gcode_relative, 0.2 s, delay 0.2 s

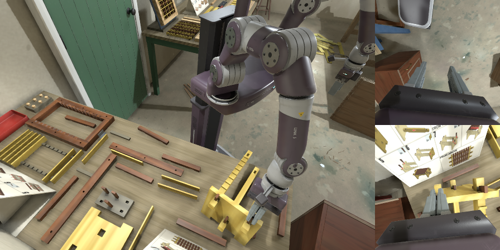R 422 -421 209, 9 -45 -89, -98 -20 0, 7. L 335 330 272, 0 0 -100, 1 100 0, 54. Base. Camera 418 -701 845, -49 45 -75, 66 75 2

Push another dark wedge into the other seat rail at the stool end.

T1 G91 G1 X0.0 Y-0.1 Z-5.1 A0.0 B0.0 C0.0 S0.0
